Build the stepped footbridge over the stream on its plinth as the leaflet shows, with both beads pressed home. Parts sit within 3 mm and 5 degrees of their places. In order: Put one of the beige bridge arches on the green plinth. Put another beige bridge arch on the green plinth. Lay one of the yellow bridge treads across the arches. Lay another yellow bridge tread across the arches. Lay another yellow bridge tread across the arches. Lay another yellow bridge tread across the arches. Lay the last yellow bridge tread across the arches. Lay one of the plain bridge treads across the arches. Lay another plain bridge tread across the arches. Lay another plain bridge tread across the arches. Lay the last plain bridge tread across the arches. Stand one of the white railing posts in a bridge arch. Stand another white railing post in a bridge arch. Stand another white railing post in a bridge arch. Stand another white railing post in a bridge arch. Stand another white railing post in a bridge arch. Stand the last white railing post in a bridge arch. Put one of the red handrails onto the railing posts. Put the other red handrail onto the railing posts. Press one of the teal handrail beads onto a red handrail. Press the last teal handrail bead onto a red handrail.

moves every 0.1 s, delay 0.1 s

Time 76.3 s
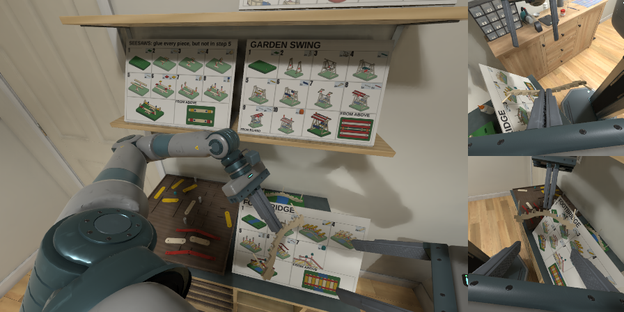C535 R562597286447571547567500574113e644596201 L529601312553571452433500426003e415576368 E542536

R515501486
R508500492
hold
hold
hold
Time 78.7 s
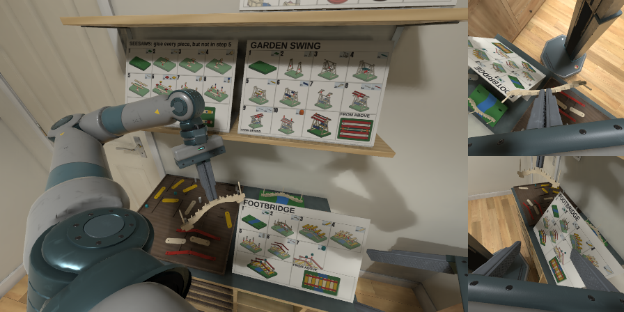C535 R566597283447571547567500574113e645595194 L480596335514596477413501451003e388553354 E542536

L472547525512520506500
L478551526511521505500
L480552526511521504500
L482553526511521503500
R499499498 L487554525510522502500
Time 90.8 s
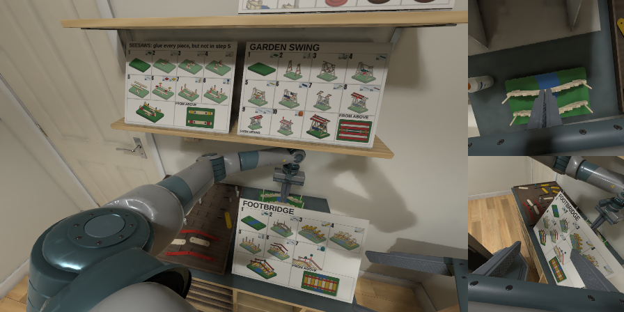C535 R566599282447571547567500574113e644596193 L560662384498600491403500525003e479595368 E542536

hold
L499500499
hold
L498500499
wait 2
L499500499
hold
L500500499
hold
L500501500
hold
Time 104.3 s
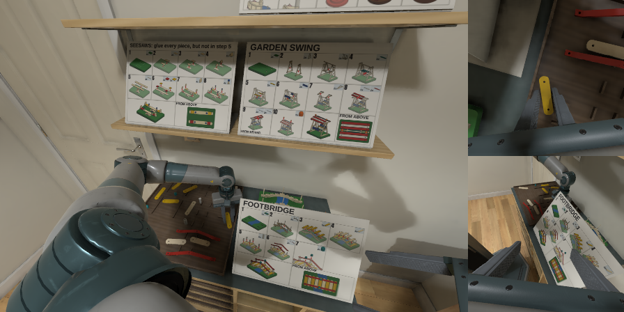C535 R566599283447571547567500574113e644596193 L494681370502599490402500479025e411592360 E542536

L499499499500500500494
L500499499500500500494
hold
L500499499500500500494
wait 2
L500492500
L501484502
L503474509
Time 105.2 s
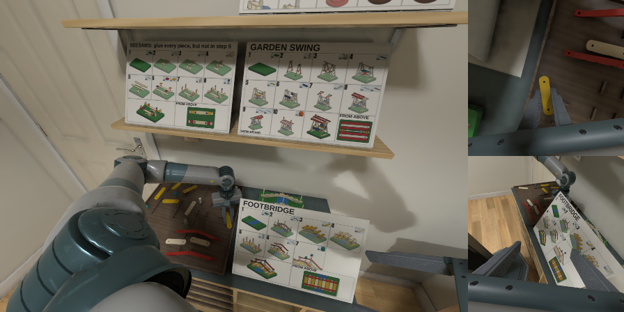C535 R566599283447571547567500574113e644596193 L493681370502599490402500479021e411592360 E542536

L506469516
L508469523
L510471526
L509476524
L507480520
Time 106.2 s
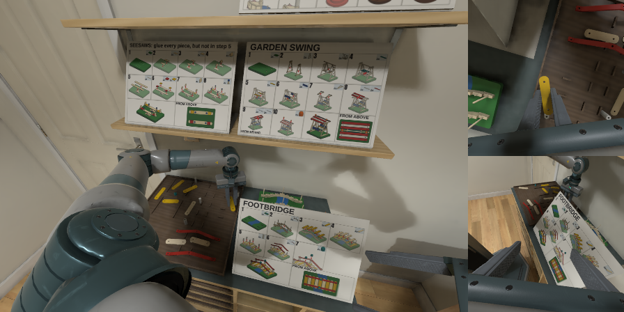C535 R566599283447571547567500574113e644596193 L498665382502599490402500479021e415587364 E542536

L503498501500503500500
L506497504500506500500
L512496507500511500500
L516495510500514500500
L520494512501518500500
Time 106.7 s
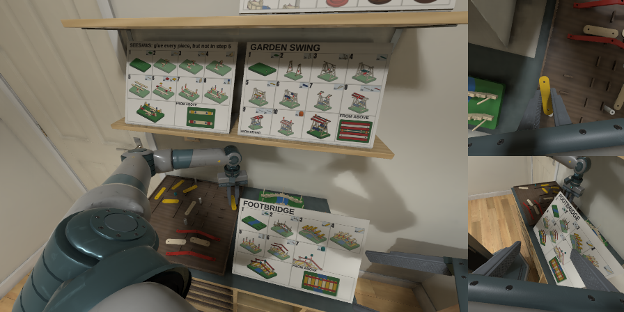C535 R566599283447571547567500574113e644596193 L501664384501599489401500489021e419588366 E542536

L522494514501520500500
L525493515501521500500
L529492516501521500500
L538491516501517500500
L547492515501512500500
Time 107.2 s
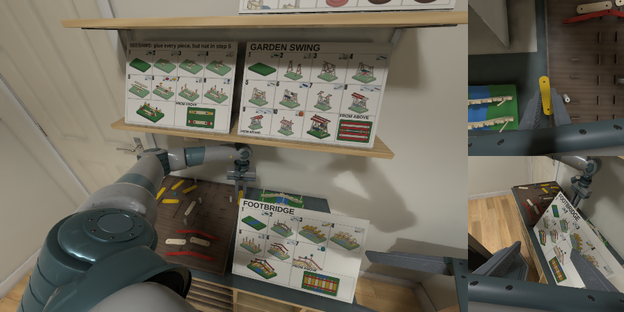C535 R566599283447571547567500574113e644596193 L510662390499599490401500514021e429590368 E542536

L548494512
L545495510
L536496507
L529497505
L521498503
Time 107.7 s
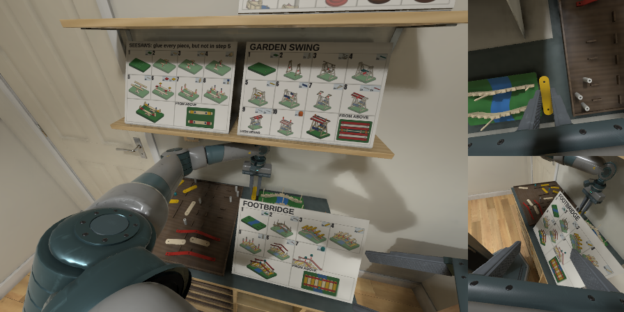C535 R566599282447571547567500574113e644596193 L527660394497599490402500522021e447592371 E542536

L517498503
L512498502
L509499501
L506499500
hold
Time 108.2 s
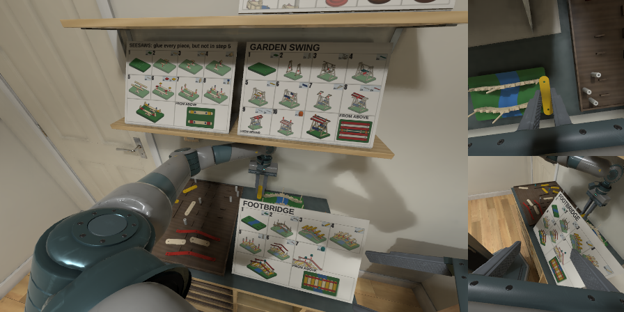C535 R566599282447571547567500574113e644596193 L533660396498600490402500522021e455592372 E542536

hold
hold
L504500499
L508501498
L510501498499500500500
L510500498
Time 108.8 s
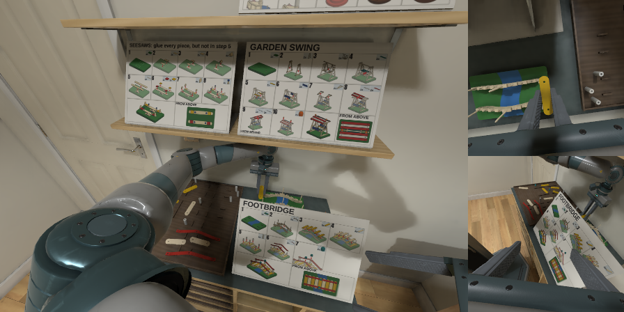C535 R566599282447571547567500574113e644596193 L536661395498599490402500522021e458592372 E542536

L507500499
L505500499
L503500499
hold
hold
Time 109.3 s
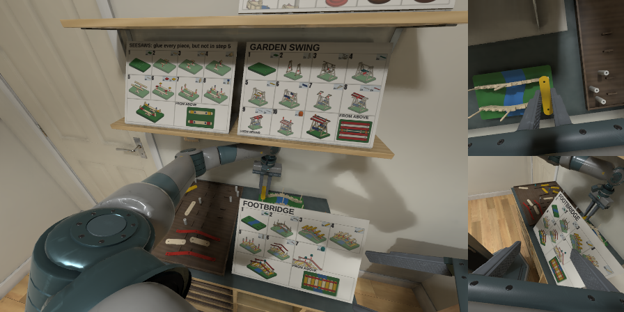C535 R566599282447571547567500574113e644596193 L538661395498599490402500522021e460592372 E542536

hold
L500500499500501500500
L500501498
hold
hold
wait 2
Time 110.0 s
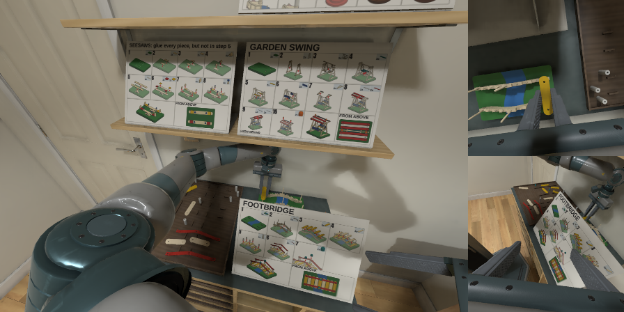C535 R566599282447571547567500574113e644596193 L538662395497599490403500523021e460593371 E542536

L499499499501500499500
hold
L498500499
hold
L499500499
L500500499
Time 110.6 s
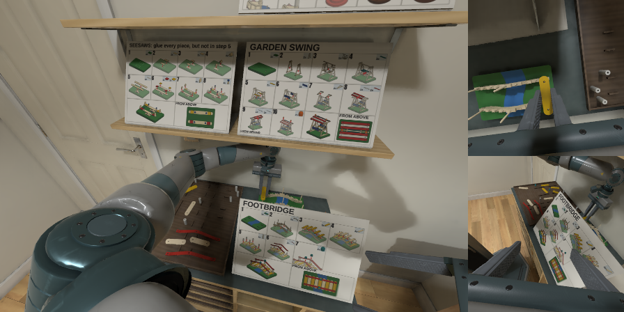C535 R566599282447571547567500574113e644596193 L538662395498600490403501523021e459593371 E542536

L500501499
L500501498
hold
hold
hold
L499502499
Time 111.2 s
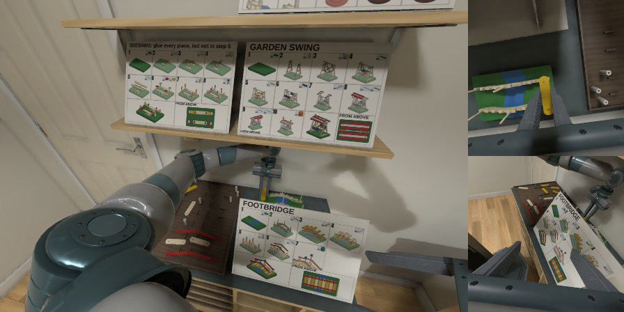C535 R566599282447571547567500574113e644596193 L538662395498600490403501523021e459593371 E542536

L499504499
L499508499
L499510500
L499512499
L499513499
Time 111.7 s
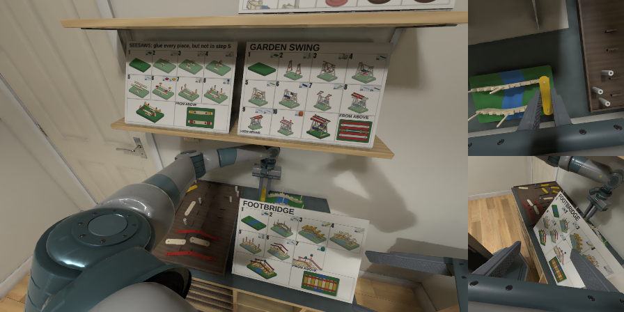C535 R566599282447571547567500574113e644596193 L538665395498600490403500523021e460594371 E542536

L499514498
L500515499
L500514499
L500512500
L500509500
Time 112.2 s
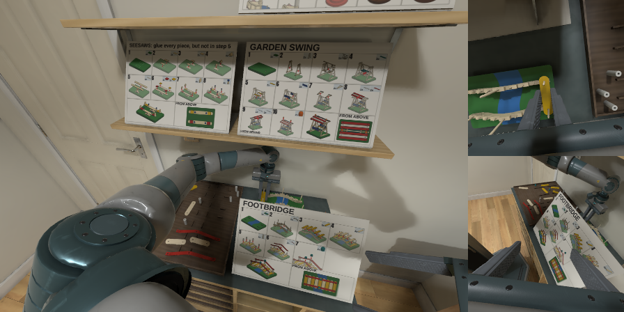C535 R566599282447571547567500574113e644596193 L538672395498600490403501523021e460597370 E542536

L499507499
L499505499
hold
hold
hold
L500499499500500500514
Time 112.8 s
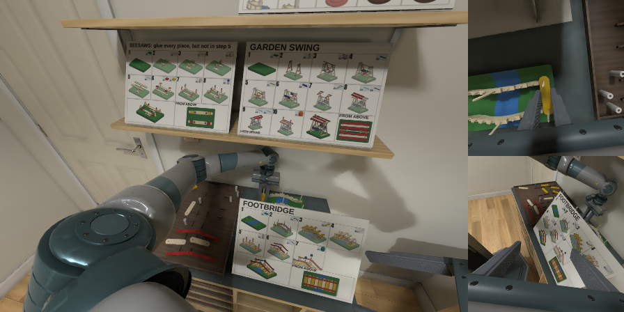C535 R566599282447571547567500574113e644596193 L538674395498599490403500523021e461598369 E542536

L500499499500500500512
hold
L500497499
L500492499
L498484499
L493474498
L486468498
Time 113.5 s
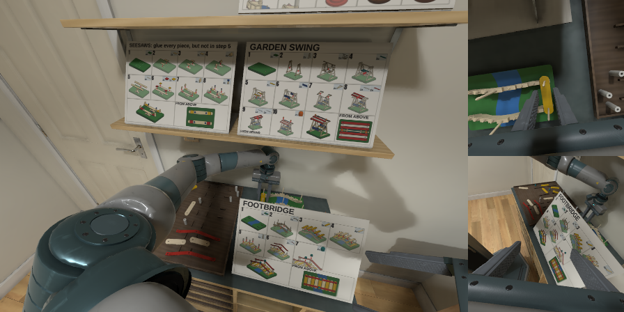C535 R566599282447571547567500574113e644596193 L538672395498599490403500523033e460597370 E542536

L480469498
L478475498
L482485498
L490492498
hold
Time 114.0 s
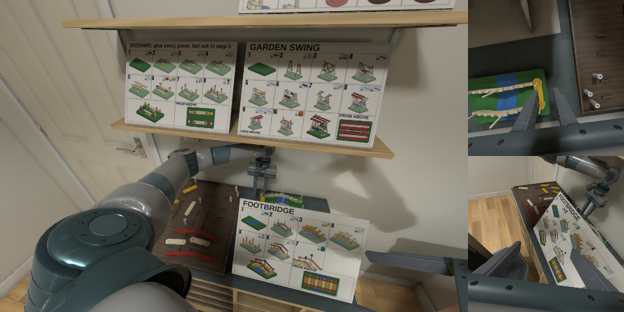C535 R566599282447571547567500574113e644596193 L531662395498600490403501523033e452592372 E542536

hold
hold
hold
L491499496500497500500
L482500492500493500500e483504497
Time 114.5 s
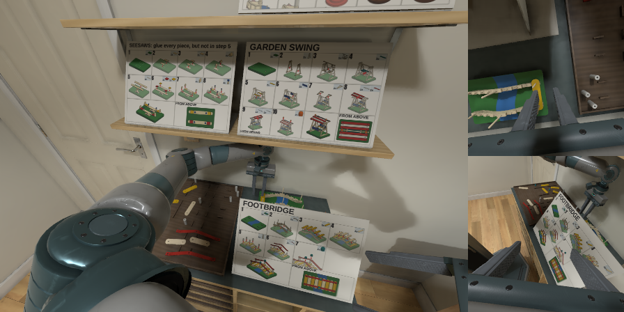C535 R566599282447571547567500574113e644596193 L531661394498599490403500523033e452592372 E542536

L469501487500488500500
L459502483500484500500
L450503479500480500500
L445503477499477500500
L442503477499476501500
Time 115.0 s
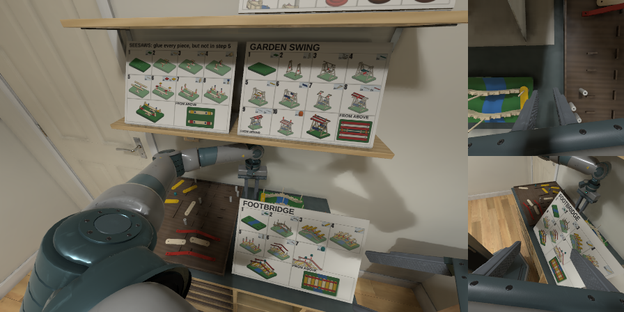C535 R566599282447571547567500574113e644596193 L517662389500600490400500503033e433592369 E542536

L442502479499476500500
L441502481499476500500
L442501484499476500500
L443501487499475500500
L445500489499475500500
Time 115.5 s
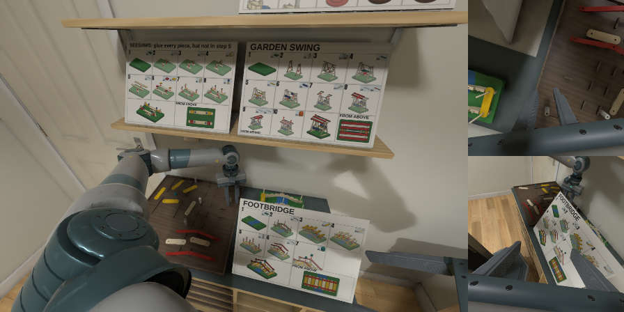C535 R566599283447571547567500574113e644596193 L496664382503599490404500473033e413586364 E542536

L445501492499476500500
L446501493499476500500
L445501495499476500500
L445501497499476500500
L445500500499476499500
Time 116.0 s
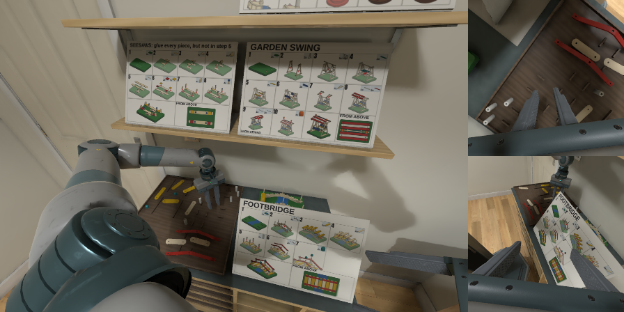C535 R566599283447571547567500574113e645596193 L474665380506599491419500442033e394572356 E542536

L446500504499476499500
L446500509499475499500
L447500514500475499500
L447500517500475500500
L446500520500476500500
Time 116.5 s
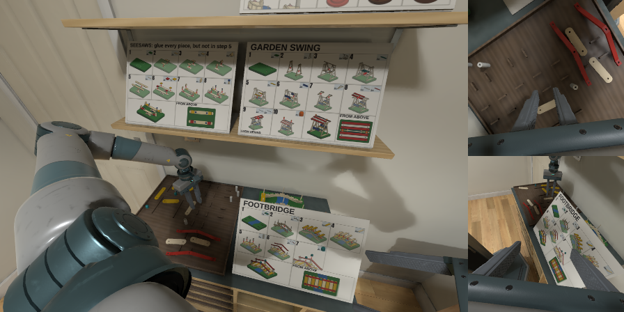C535 R566599283447571547567500574113e645596193 L452665382511599492443500418033e383554349 E542536

L445501521500476500500
L445502523500476499500
L446503523500477499500
L449504522500478500500
L456506519500481500500
